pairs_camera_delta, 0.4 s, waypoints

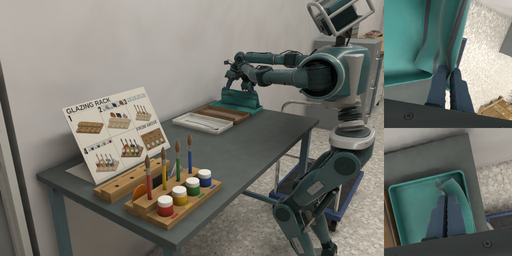R 226 -257 2119, -30 80 53, 59 -28 76, 2. L 361 -217 2017, 34 56 75, 46 -80 39, 8. Base. Camera 614, -1 -94 -35

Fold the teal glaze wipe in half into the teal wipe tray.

R: position x=-8 y=+22 z=-5 rotation rx=+1.2 ry=+0.0 rz=-0.3 grip=-2 | L: position x=-8 y=+22 z=-4 rotation rx=-1.5 ry=-0.6 rz=+1.2 grip=-3 | base forward=+0 left=+0 turn_left=+0.0
